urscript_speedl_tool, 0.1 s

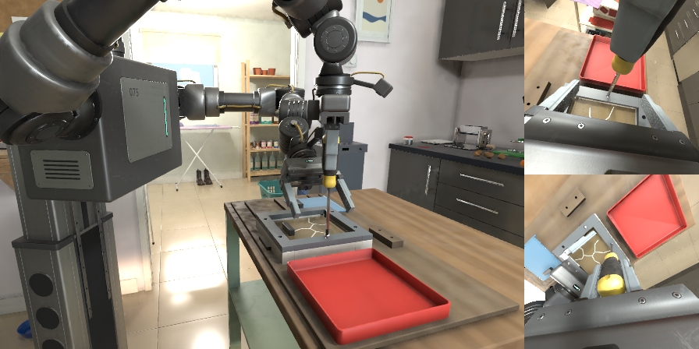R 128 109 565, 0 100 0, -12 0 -99, 32. L 124 209 583, 23 61 -76, -96 0 -29, 110. Base. Camera 1216, 0 23 97, 100 0 0

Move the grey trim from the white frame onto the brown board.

speedl(in_tool([-0.004, -0.004, 0.010, 0.01, 0.02, 2.19]), a=5) # right
rq_move(254) # right
speedl(in_tool([0.000, 0.000, 0.000, 0.00, 0.00, 0.00]), a=5) # left
rq_move(1) # left
set_base([0.000, 0.000, 0.00])
